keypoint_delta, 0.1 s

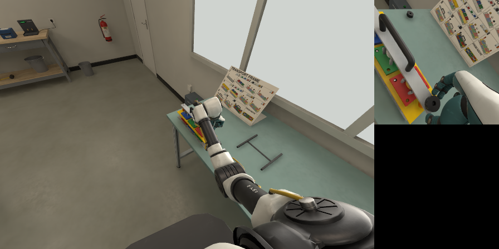R 138 605 561, -12 98 -18, 56 21 80, 36, tips 15 21 124, 24 73 125, 6 72 125, -10 41 64, -21 39 59. Base. Head -22 45. Camera 1558, 0 71 71, 100 0 0

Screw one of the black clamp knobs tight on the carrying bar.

R487500504553499479497500508t500500500i500500500m500500500r500500501l500500501 B500500500
